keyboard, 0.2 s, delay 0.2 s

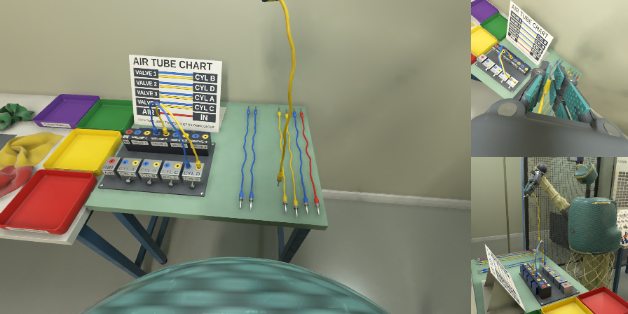R 61 81 471, -22 74 63, 95 0 32, 12. Camera 1455, 0 76 65, 100 0 0

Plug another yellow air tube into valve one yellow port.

> a3 x12
